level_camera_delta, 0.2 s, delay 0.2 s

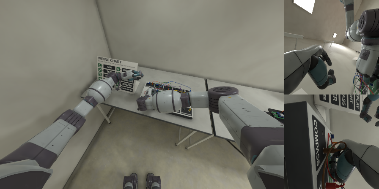R 138 687 552, 76 57 29, -21 -21 96, 0, tips 21 45 132, 27 69 135, 8 55 79. L -1 525 619, 90 34 27, -42 84 34, 6, tips 24 -39 133, 27 -77 135, 9 -54 93. Base. Head 0 51. Camera 740, 0 78 63, 100 0 0

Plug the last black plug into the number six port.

R499500499500500500505t503495501i500508500m500499512 L500500499500500500501t500501500i500499501m500500500 B500500500 E500499
